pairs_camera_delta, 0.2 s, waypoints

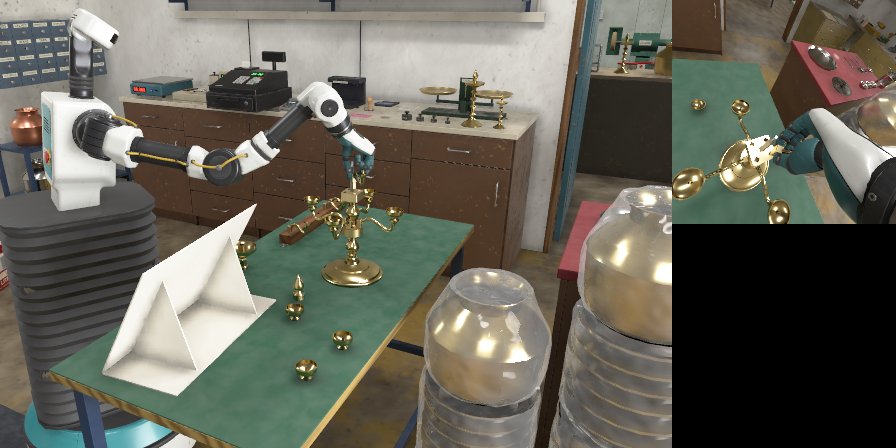R 48 -132 1514, -12 87 48, 95 -4 30, 6, tips 15 35 126, 21 60 126, 4 53 124, -10 38 59, -21 38 54. Base. Camera 740, -1 -93 -37

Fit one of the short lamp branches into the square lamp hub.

position x=+3 y=+7 z=+2 rotation rx=+1.3 ry=+0.9 rz=+1.1 grip=-6 thumb thumb_x=-1 thumb_y=+8 thumb_z=-2 index index_x=+0 index_y=-3 index_z=-1 middle middle_x=+1 middle_y=-5 middle_z=-3 ring ring_x=+0 ring_y=+0 ring_z=+0 little little_x=+1 little_y=+1 little_z=+1
